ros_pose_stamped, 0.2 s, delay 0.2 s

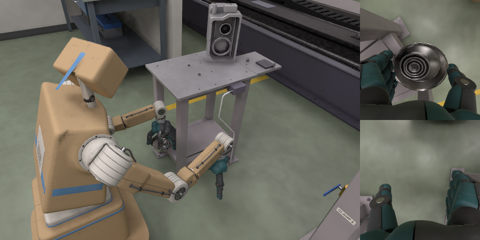R 619 -142 317, -22 0 -98, 0 100 0, 156, tips 0 -96 181, 43 93 184, 14 93 184, -14 93 184, -43 93 184. L 555 296 257, 0 -1 -100, -87 50 -1, 142, tips 0 87 181, 43 -81 184, 14 -81 184, -14 -81 184, -43 -81 184. Camera 72 -784 1406, 38 67 -63, 87 -49 1
right_pose: {position: {x: 0.6186, y: -0.1425, z: 0.3171}, orientation: {x: -0.001, y: -0.994, z: 0.002, w: 0.110}}
right_gripper: {position: 0.1564}
right_thumb: {thumb_x: 0.0000, thumb_y: -0.0959, thumb_z: 0.1806}
right_index: {index_x: 0.0427, index_y: 0.0929, index_z: 0.1837}
right_middle: {middle_x: 0.0142, middle_y: 0.0929, middle_z: 0.1837}
right_ring: {ring_x: -0.0142, ring_y: 0.0929, ring_z: 0.1837}
right_little: {little_x: -0.0427, little_y: 0.0929, little_z: 0.1837}
left_pose: {position: {x: 0.5549, y: 0.2962, z: 0.2575}, orientation: {x: 0.501, y: -0.865, z: 0.006, w: 0.002}}
left_gripper: {position: 0.1422}
left_thumb: {thumb_x: 0.0000, thumb_y: 0.0872, thumb_z: 0.1809}
left_index: {index_x: 0.0427, index_y: -0.0808, index_z: 0.1836}
left_middle: {middle_x: 0.0142, middle_y: -0.0808, middle_z: 0.1836}
left_ring: {ring_x: -0.0142, ring_y: -0.0808, ring_z: 0.1836}
left_little: {little_x: -0.0427, little_y: -0.0807, little_z: 0.1836}

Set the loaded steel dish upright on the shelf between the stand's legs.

right_pose: {position: {x: 0.6187, y: -0.1427, z: 0.3169}, orientation: {x: -0.001, y: -0.994, z: 0.001, w: 0.111}}
right_index: {index_x: 0.0427, index_y: 0.0928, index_z: 0.1837}
right_middle: {middle_x: 0.0142, middle_y: 0.0928, middle_z: 0.1837}
right_ring: {ring_x: -0.0142, ring_y: 0.0928, ring_z: 0.1837}
right_little: {little_x: -0.0427, little_y: 0.0928, little_z: 0.1837}
left_pose: {position: {x: 0.6428, y: 0.2963, z: 0.2592}, orientation: {x: 0.501, y: -0.865, z: 0.009, w: -0.004}}
left_gripper: {position: 0.1275}
left_thumb: {thumb_x: 0.0000, thumb_y: 0.0622, thumb_z: 0.1861}
left_index: {index_x: 0.0427, index_y: -0.0700, index_z: 0.1857}
left_middle: {middle_x: 0.0142, middle_y: -0.0690, middle_z: 0.1857}
left_ring: {ring_x: -0.0142, ring_y: -0.0691, ring_z: 0.1857}
left_little: {little_x: -0.0427, little_y: -0.0700, little_z: 0.1857}
